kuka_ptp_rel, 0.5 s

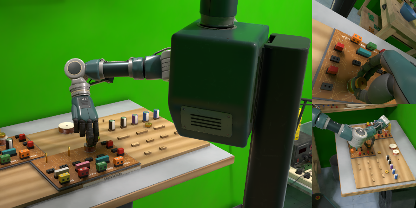R joints 50 48 -56 72 98 -99 -113, 482 -262 60, 0 0 -100, -66 75 0, 21, tips 15 27 125, 24 63 126, 6 64 126, -10 40 66, -21 39 59. Torso joints 786. Base. Camera -150 931 705, 31 -88 -36, -94 -35 4

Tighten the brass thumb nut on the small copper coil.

PTP_REL {A1 -6.64, A2 7.18, A3 4.32, A4 8.31, A5 4.07, A6 16.54, A7 21.75}
GRIP(3.2)
SET_thumb({thumb_x 1.5, thumb_y 16.5, thumb_z -5.4})
SET_index({index_x -1.4, index_y -7.6, index_z -3.0})
SET_middle({middle_x -0.2, middle_y -7.4, middle_z -3.9})
SET_ring({ring_x 0.1, ring_y -0.2, ring_z -5.2})
SET_little({little_x 0.5, little_y 1.5, little_z -4.4})
